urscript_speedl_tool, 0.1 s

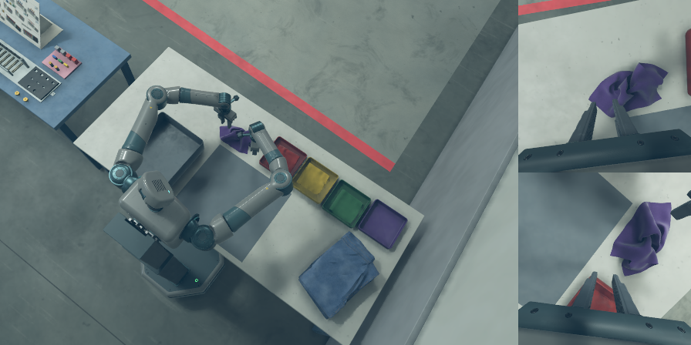R 79 2068 885, 0 100 -1, 11 1 99, 36. L -88 2079 1049, 2 100 -1, 79 -2 -62, 38. Base. Camera 2976, 5 94 34, 100 -5 0

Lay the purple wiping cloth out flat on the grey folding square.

speedl(in_tool([0.000, 0.000, 0.000, 0.00, 0.00, 0.00]), a=5) # right
rq_move(184) # right
speedl(in_tool([0.000, 0.000, 0.000, 0.00, 0.00, 0.00]), a=5) # left
rq_move(180) # left
set_base([-0.007, 0.128, -0.01])
